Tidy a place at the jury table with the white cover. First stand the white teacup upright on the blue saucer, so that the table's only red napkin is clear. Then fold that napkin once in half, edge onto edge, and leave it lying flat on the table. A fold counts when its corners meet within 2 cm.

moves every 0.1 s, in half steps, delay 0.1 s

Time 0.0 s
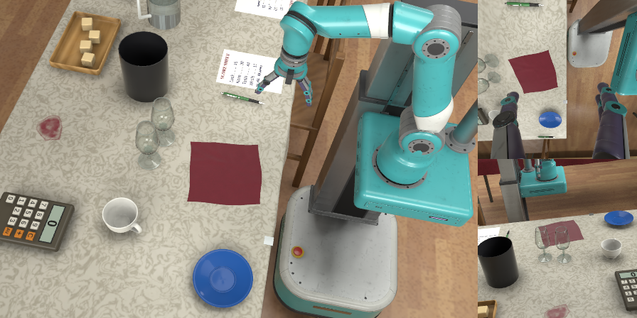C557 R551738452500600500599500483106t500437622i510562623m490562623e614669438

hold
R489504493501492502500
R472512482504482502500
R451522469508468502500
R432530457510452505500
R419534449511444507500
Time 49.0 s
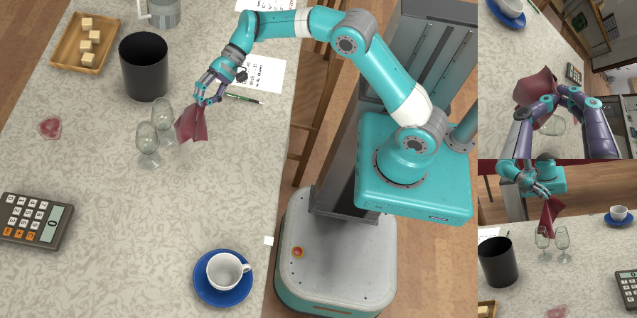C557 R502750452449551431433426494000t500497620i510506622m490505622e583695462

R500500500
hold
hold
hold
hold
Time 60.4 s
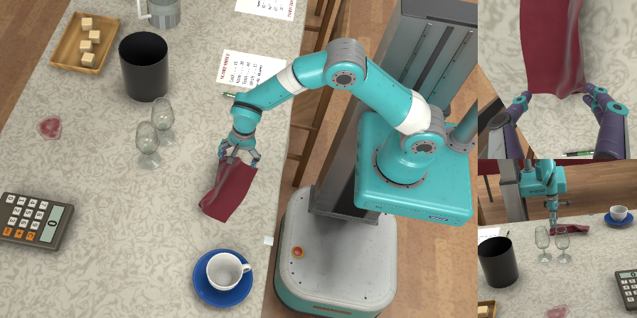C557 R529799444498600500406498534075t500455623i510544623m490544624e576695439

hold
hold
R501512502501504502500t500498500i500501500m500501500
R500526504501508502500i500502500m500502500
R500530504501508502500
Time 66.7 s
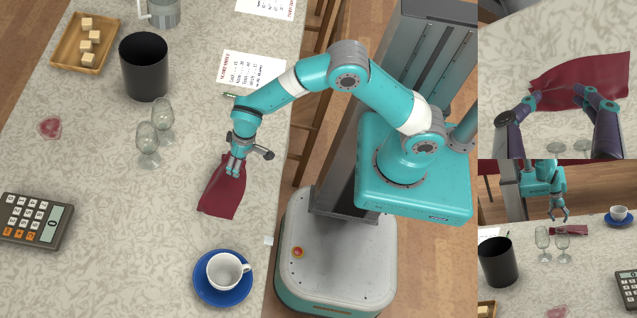C557 R528797438499600498451498413044t500470622i510529623m490529623e576694437

R490502518500578500500
R489504516500578500500
R489504516500576500500
R489502516500576500500i500499500m500499500
R489502516500578500500
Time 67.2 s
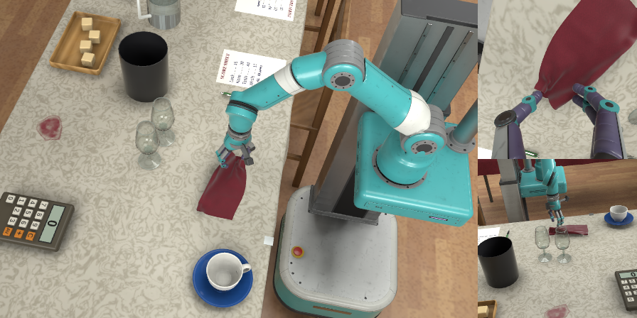C557 R525798443498600499406498467042t500471622i510528623m490528623e575696439

R489502516500578500500t500501500
R491502515500578500500
R491506512500568500500
R492516510501548502500
R494526506501528502500
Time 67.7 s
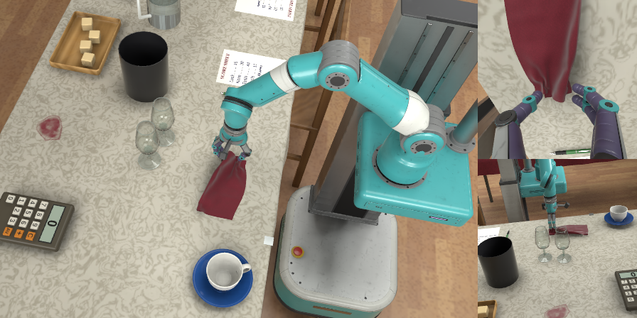C557 R523799447498600500406498534041t500472622i510527623m490528623e573699441

R498530501
R500526500t500505500i500495500m500494500
R500514500
Rt500505500i500495500m500494500
Rt500505500i500495500m500494500
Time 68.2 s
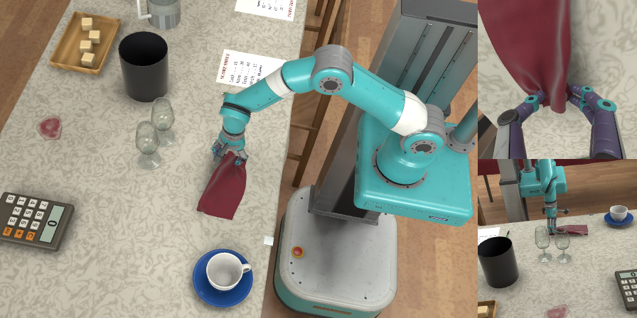C557 R522805448498600501409498541033t500476622i510524623m490523623e571702441

Rt500505500i500495500m500494500
Rt500505500i500495500m500494500
Rt500505500i500495500m500494500
Rt500505500i500495500m500494500
Rt500505500i500495500m500494500
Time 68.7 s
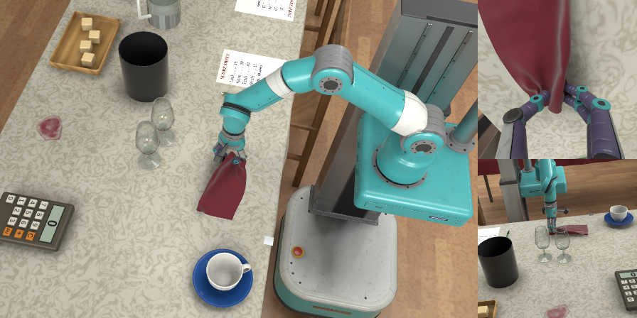C557 R522805448498600501409498541018t500483622i510517623m490515624e571702441

Rt500505500i500495500m500494500
Rt500505500i500494500m500494500
Rt500505500i500494500m500494500
Rt500505500i500494500m500494500
Rt500505500i500494500m500494500
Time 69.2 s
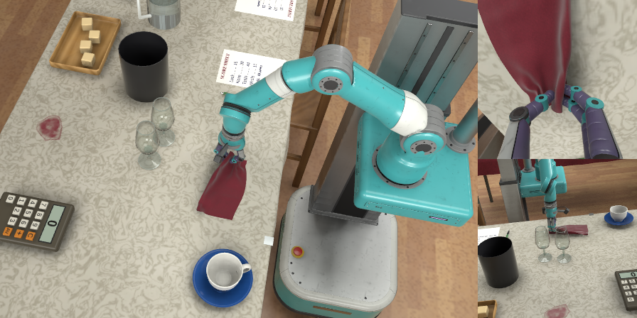C557 R522805448498600501409498541003t500490622i510509624m490506624e571702441

Rt500505500i500494500m500493499
Rt500505500i500494500
Rt500506500i500494500
Rt500503499i500498499m500496498
R498500501t500508496i500493497m500491496
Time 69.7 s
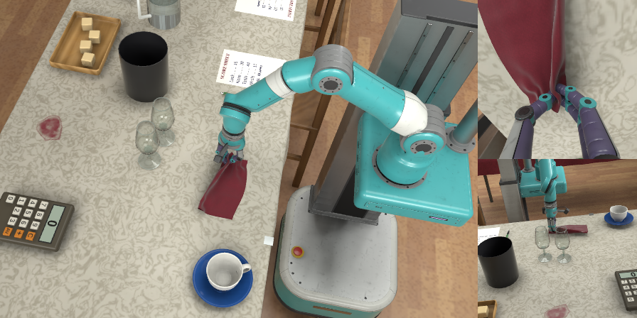C557 R522805448498600501409498541000t500494624i510504625m490504625e571702441

R489496505500494500500t500513494i500490495m500488495
R478494506500490500500t500515492i500488494m500486493
R473496510500488500500
R473498510500488500500
R472504508500488500500m500487494
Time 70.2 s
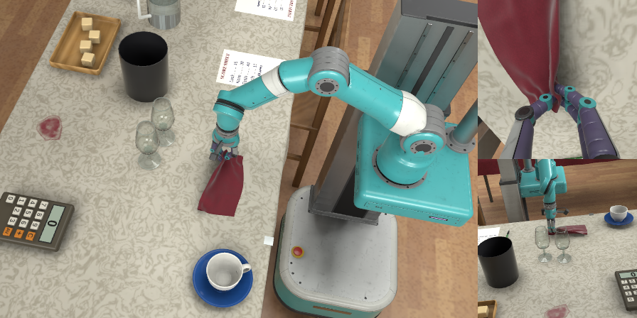C557 R517804449498600501406498534000t500495623i510502624m490503625e570705442

R472508508500490500500
R475512508500490500500
R478512506501492502500
R480510505501492502500
R484510505500494500500
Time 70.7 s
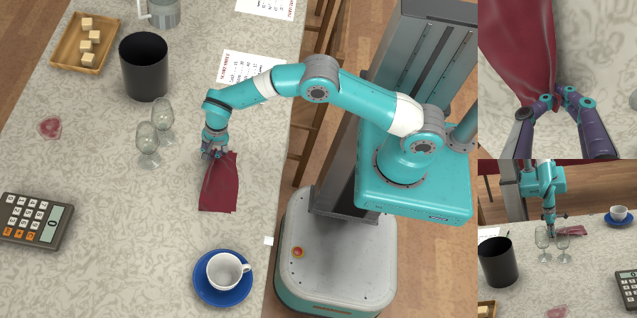C557 R511806451498600501403498526000t500495623i510502624m490503625e566712443

R490506504500496500500
hold
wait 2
Rt500510494i500493496m500491495
Rt500500498i500503499m500502498
Rt500490499i500513499m500512498
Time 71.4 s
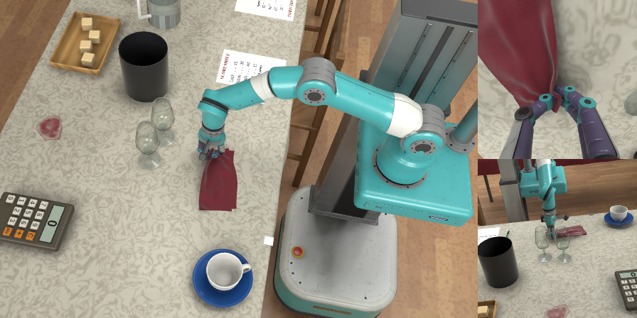C557 R509807452498600501403498523000t500494623i510502623m490503624e565715443

Rt500487500i500515500m500515499
Rt500487500i500514500m500514500
Rt500494500i500507500m500507500
hold
hold
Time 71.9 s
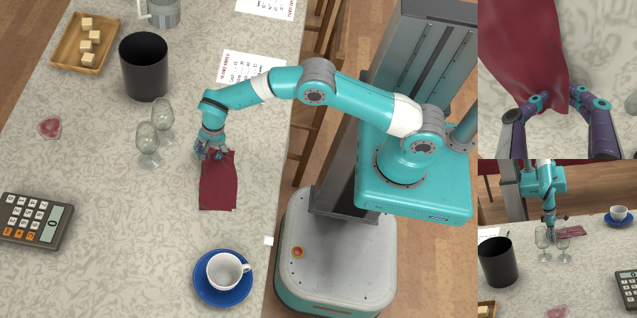C557 R509807452498600501403498523022t500481622i510518623m490518623e565715443

R500494500
R500488500t500501500i500499500m500499500
R503476501500498500500t500503499i500498500m500498500
R506466501500494500500t500508498i500495499m500495499
R519474505500476500500t500504500i500496500m500496500
R536490509499452498500t500503501i500496501m500496501
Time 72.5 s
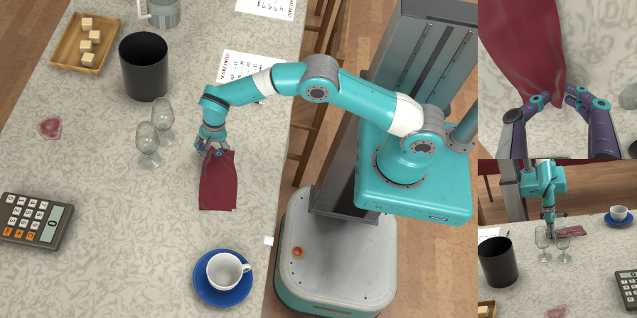C557 R509802452498600501402498521017t500484621i510516623m490516623e566711443

R532506511499452498500t500502501i500497501m500497501
R516520507500468500500t500504499i500497499m500497499
R504528502502484499500t500511496i500491497m500491497
R497530502t500501500i500498500m500499500
R496520500t500504499i500496499m500496499
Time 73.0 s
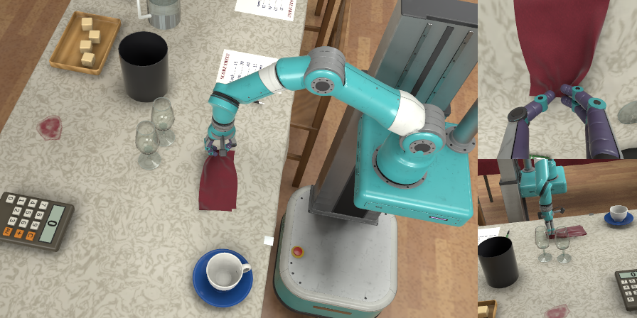C557 R515805454498600500401498489004t500491621i510510622m490510622e568708445

Rt500495502i500503501m500503501
Rm500503501
R500500500
Rt500498501m500503502
hold
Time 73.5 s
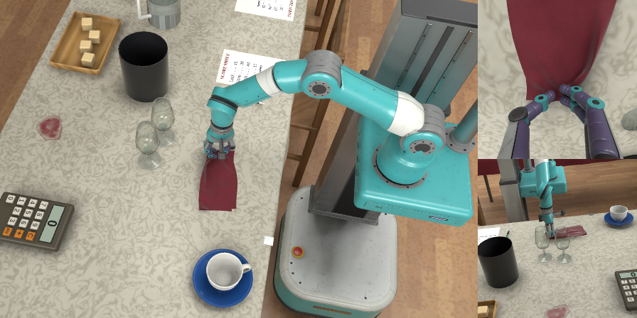C557 R515807454498600500401498489006t500489622i510510622m490510623e567710445

R500502500
hold
R500504500
Rm500501500
Rt500495500i500506501m500507500
Rt500494500m500508500
Rt500493500i500506501m500508501
Ri500505500m500507500
Rt500490500i500511500m500511500
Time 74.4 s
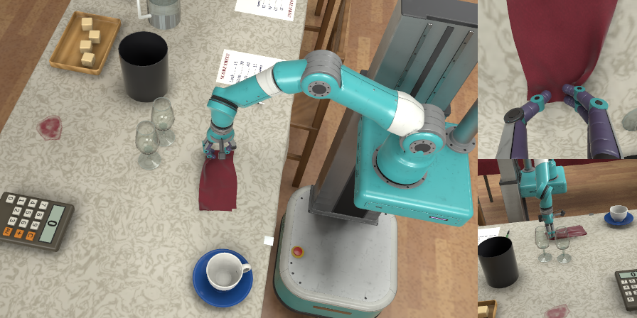C557 R515808454498600500401498489017t500483622i510514623m490516623e567711445

R500504500t500491500i500511500m500511500
R500504500t500491500i500510500
Rm500500501
Rt500489500i500510500m500502500
Rt500490500i500503500m500501500
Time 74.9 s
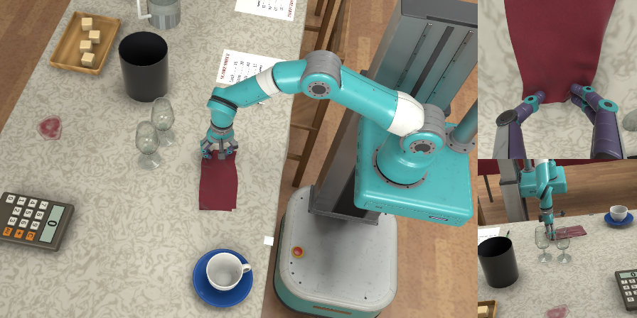C557 R515808454498600500401498489036t500475621i510526623m490526623e567711445

Rt500485500i500506501m500508500
R500504500t500487500m500506500
Ri500505501
Ri500506500
Rt500491500i500513500m500506500
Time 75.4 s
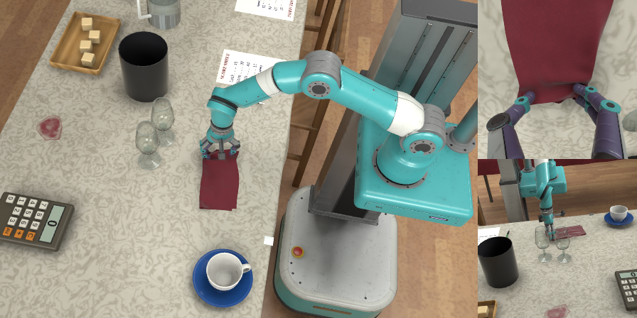C557 R515808454498600500401498489056t500460621i510529623m490532623e567711445

Ri500515500
Ri500515500
Rt500496500i500511500
Rt500495500i500509500m500505500
Ri500500501m500505500
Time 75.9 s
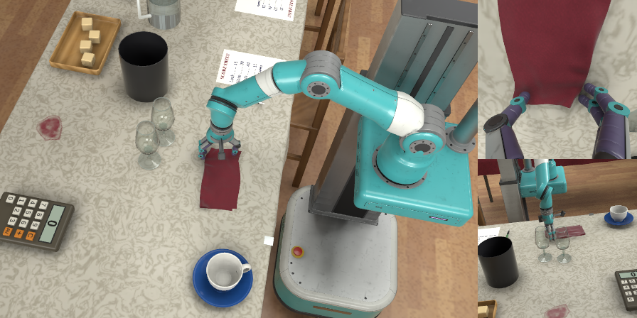C557 R515808454498600500401498489073t500454621i510545623m490537623e567711445

Rt500498501i500496500m500505500
Rt500500501
R500504500t500502501m500501500
Rt500503501
Rt500504501
Rt500505500
Rt500506500
Rt500507500
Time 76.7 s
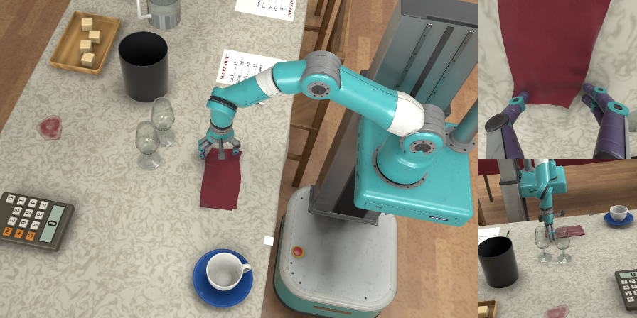C557 R515808454499600500401499489074t500453622i510542623m490542623e567711445

Rt500507501
hold
Rt500506501
R500496500500500500500
R498484501498500501500
R500474500t500502500i500498500m500498500
R506472501498504501500t500512499i500488500m500489500
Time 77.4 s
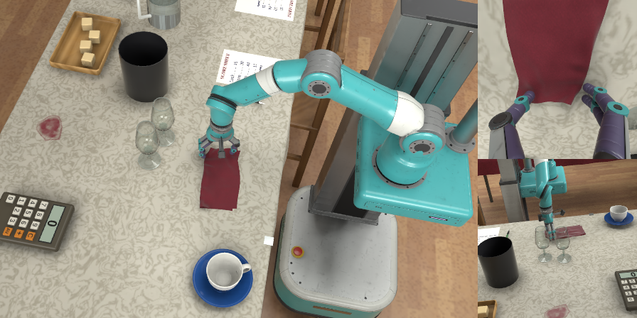C557 R515806454499600500401499489067t500460623i510542623m490542623e567710445

R511478503500508500500t500502499i500494500m500494500
R517488504501514497500t500506500i500495500m500495500
R517500504499514498500t500503500i500495500m500495500
R511514503499508498500
R506522501t500501500i500499500m500499500
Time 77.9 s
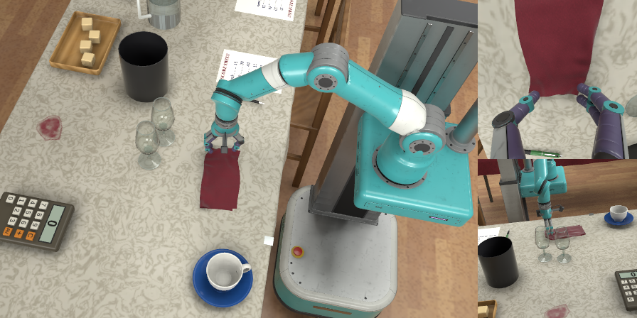C557 R518802455499600499400499498051t500468622i510533623m490533623e570705445

R503524501500502500500t500509498i500494499m500494499
R501520502t500502500i500498500m500498500
R500512500t500499500
hold
hold
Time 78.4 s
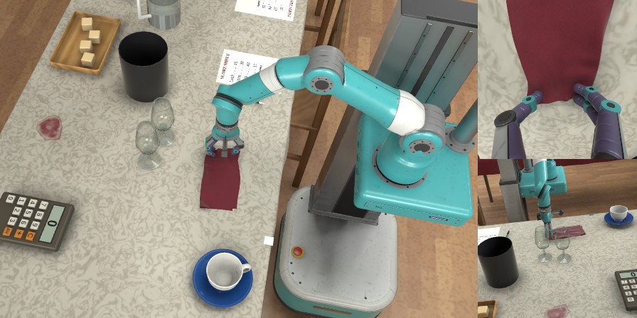C557 R518807455500600499400500499044t500471622i510529623m490530623e568708446

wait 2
R500502500
R500504500t500496500i500504500m500503500
R500504500
R500504500i500503500m500504500
R500504500m500504500
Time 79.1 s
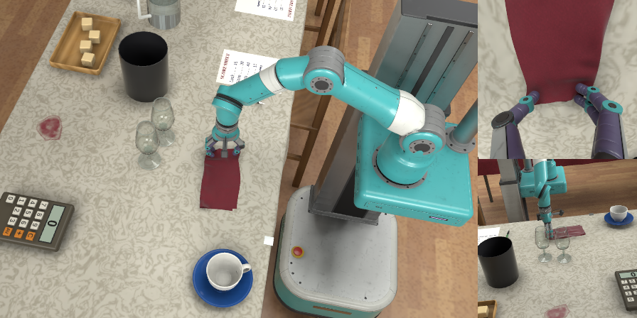C557 R518808455499600499400499499051t500466622i510533623m490531623e568708446

Rt500496500i500504500m500508500
Rm500508500
R500504500t500496500m500508500
Rt500496500i500503500
hold
Rm500503501
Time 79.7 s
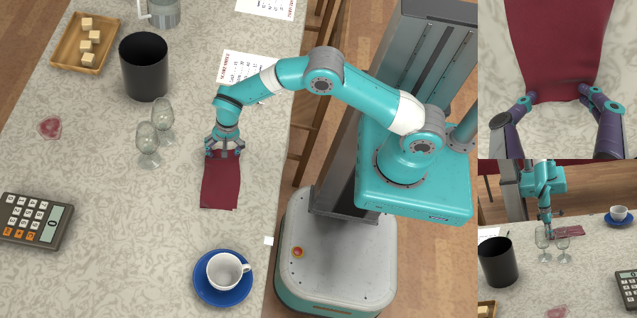C557 R518808455499600499400499499060t500463622i510535623m490539623e568709446

Rt500497501i500503501m500502501
Rm500501501
hold
Rt500499500i500501500
R500494500t500504500i500497500m500497500
R500478500t500510499i500493499m500493500
R502460499i500493499m500492500
R508448498t500503500i500498500m500497500
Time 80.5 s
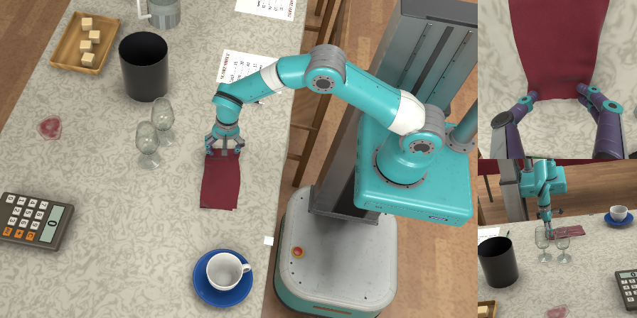C557 R519804455499600499400499499052t500467622i510532623m490535623e569707446

R518436496t500493500i500507500m500504500
R536428494t500484500i500515500m500513499
R549422491501500497500t500494500i500506500m500504500
R555420490t500490500i500509500m500508500
R555420490t500495500
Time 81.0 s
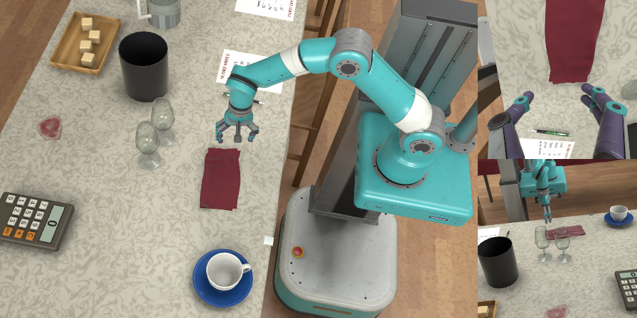C557 R527785454500600500400500499067t500459622i510540623m490540623e578692444

R556422492t500487500i500513500m500513500
R550428493501500497500t500496500i500504500m500504500
R536446494t500490500i500510500m500510500
R523466495t500487500i500513500m500513500
R511484498
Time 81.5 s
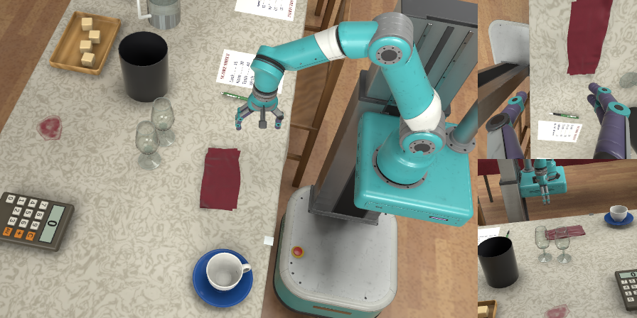C557 R539768452500600500400500499092t500446623i510553624m490553624e595678441

hold
hold
hold
hold
hold
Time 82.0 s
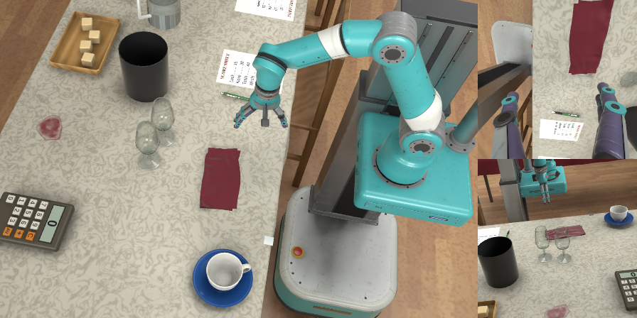C557 R540766452501600500400501499106t500437622i510562623m490563624e596677441

hold
hold
hold
hold
hold
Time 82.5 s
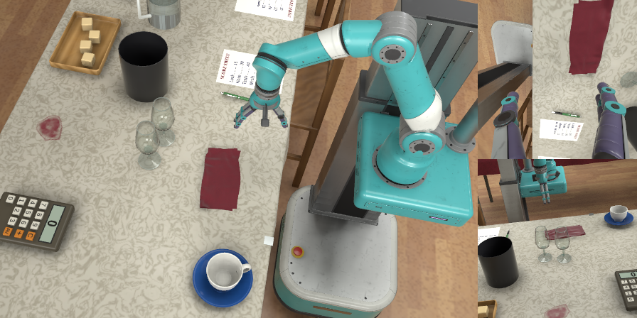C557 R540766452501600500400501499106t500436622i510562623m490563624e596677441

done
